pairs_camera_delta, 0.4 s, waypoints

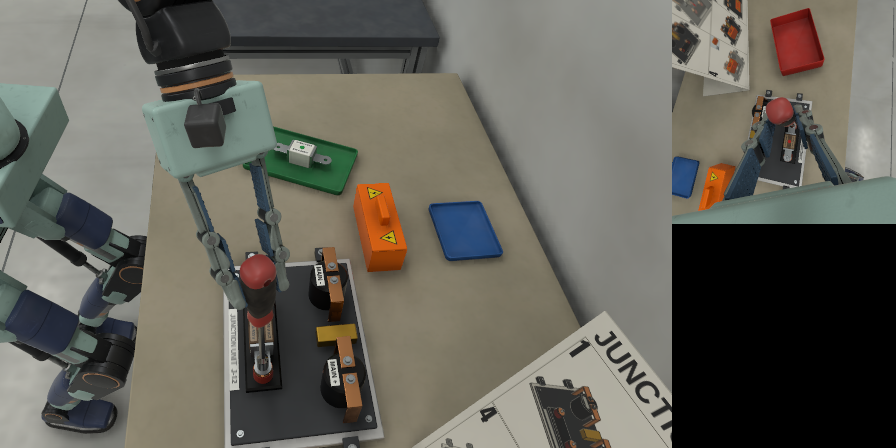R -81 52 507, 19 91 37, -86 34 -38, 33. Camera 674, 9 -63 -77

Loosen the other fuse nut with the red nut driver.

position x=-1 y=+0 z=-1 rotation rx=+0.4 ry=-3.2 rz=-3.8 grip=-32
